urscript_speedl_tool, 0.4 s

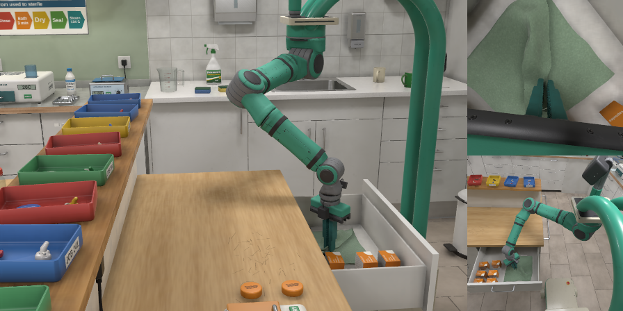R 311 813 1601, 5 100 9, 67 3 -74, 9. Camera 1507, 0 29 96, 100 1 0

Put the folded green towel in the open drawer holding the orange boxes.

speedl(in_tool([0.000, -0.005, -0.001, 0.00, 0.00, 0.00]), a=5)
rq_move(243)
